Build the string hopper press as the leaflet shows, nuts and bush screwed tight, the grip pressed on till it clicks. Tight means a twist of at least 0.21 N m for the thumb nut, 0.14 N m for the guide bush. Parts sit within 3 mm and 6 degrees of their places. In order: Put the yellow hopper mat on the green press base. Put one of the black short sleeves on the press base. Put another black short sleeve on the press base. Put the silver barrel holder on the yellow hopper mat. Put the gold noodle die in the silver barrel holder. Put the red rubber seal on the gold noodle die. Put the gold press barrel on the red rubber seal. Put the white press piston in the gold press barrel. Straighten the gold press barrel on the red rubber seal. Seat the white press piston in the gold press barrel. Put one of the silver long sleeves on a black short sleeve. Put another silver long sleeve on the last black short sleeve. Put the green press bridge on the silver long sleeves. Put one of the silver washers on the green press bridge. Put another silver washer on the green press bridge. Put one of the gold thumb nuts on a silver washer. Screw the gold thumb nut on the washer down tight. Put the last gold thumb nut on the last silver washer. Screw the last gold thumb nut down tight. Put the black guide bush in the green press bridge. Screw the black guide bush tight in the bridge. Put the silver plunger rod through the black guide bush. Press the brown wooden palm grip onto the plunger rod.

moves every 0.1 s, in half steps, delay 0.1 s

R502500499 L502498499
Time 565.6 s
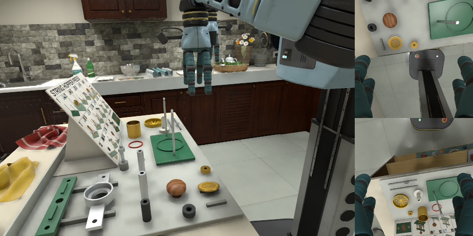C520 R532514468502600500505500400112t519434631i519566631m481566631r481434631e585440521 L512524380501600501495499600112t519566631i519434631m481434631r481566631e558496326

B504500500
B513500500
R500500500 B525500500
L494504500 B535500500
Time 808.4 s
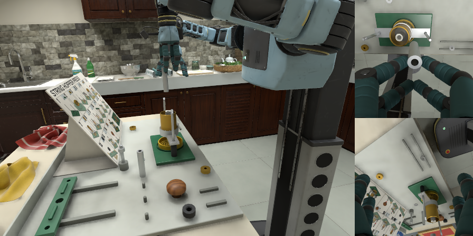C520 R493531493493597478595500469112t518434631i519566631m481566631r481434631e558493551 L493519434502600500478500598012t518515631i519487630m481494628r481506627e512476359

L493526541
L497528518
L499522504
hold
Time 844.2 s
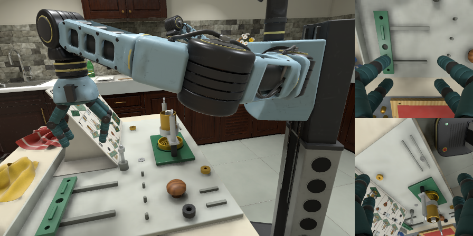C520 R493531493493597478595500468112t518434631i519566631m481566631r481434631e554511548 L447546355501600499598500521061t519539631i519462631m481462631r481538631e515511323

hold
hold
hold
L489512497
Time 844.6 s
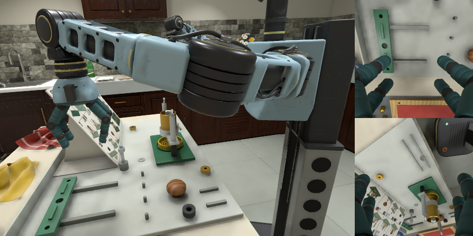C520 R493531493493597478595500468112t518434631i519566631m481566631r481434631e554510548 L448546355501600499598499521061t519539631i519462631m481462631r481538631e515511323

L476528494
L455550488
L439566482t500499500i500502500m500502500r500498500
L428576481i500501500m500501500r500499500
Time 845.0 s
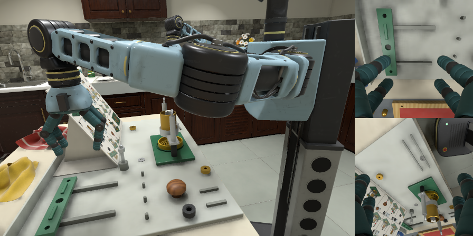C520 R493531493493597478595500468112t518434631i519566631m481566631r481434631e554510548 L442551354501600500598499521061t519539631i519462631m481462631r481538631e513512325

L426582481
L433586484t500495500i500507500m500507500r500493500
L446590484499498502500t500499500i500501500m500501500r500499500
L466588489
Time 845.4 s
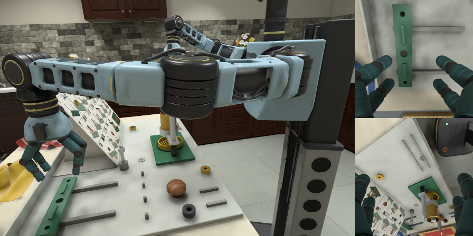C520 R493531493493597478595500468112t518434631i519566631m481566631r481434631e554510548 L430565350502600500598498522054t519536631i519465631m481465631r481535631e506515334

L481582493t500501500
L493566496
L499548498
L502526499
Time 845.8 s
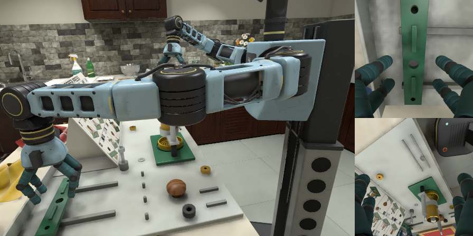C520 R493531493493597478595500468112t518434631i519566631m481566631r481434631e554510548 L426578349502600500597498522056t519536631i519464631m481464631r481536631e503521339

hold
hold
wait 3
L504498501
hold
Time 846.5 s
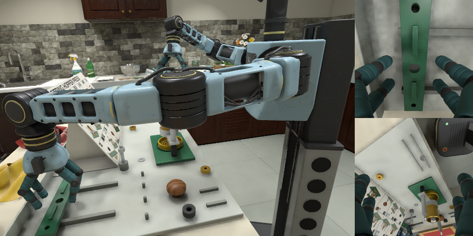C520 R493531493493597478595500468112t518434631i519566631m481566631r481434631e554510548 L426581349501600499597499522056t519536631i519464631m481464631r481536631e503522339

hold
L502498501
hold
hold
hold
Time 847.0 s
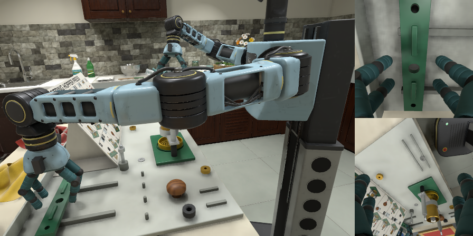C520 R493531493493597478595500468112t518434631i519566631m481566631r481434631e554510548 L426581349501600499597499522056t519536631i519464631m481464631r481536631e503522339

L502502501t500499500i500502500m500502500r500498500
L502506501t500495500i500507500m500507500r500493500
L503510503t500497500i500503500m500503500r500497500
L503514503t500494499i500508499m500508499r500492499
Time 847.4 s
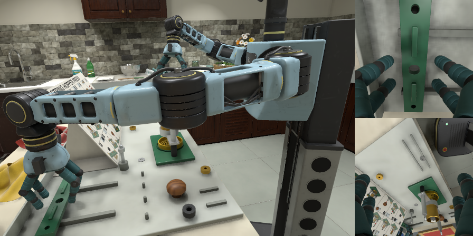C520 R493531493493597478595500468112t518434631i519566631m481566631r481434631e554510548 L426582349501600499597499522050t519534631i519467631m481467631r481533631e503522339

L503514503t500499500i500501500m500501500r500499500
L504514501t500495499i500508499m500508499r500492499
L504510501t500500501i500499501m500499501r500501501
L504508501
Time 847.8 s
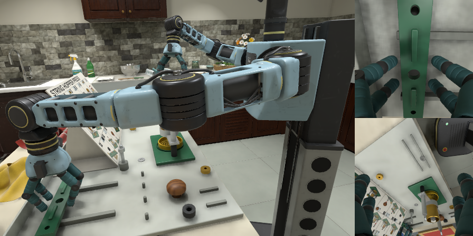C520 R493531493493597478595500468112t518434631i519566631m481566631r481434631e554510548 L426584350501600499597499522041t519530630i519472630m481472630r481528630e503523340

hold
Li500498500m500498500r500502500
hold
L502498499
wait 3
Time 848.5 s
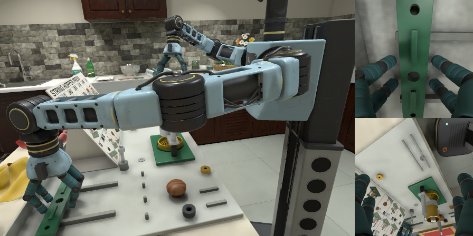C520 R493531493493597478595500468112t518434631i519566631m481566631r481434631e554510548 L426585350501600499597499522045t519531631i519469631m481469631r481531631e503524340

Lt500495500i500505500m500505500r500495500
hold
Lt500494500i500505500m500505500r500495500
Lt500494500i500505500m500505500r500495500
Lt500494500i500505500m500505500r500495500
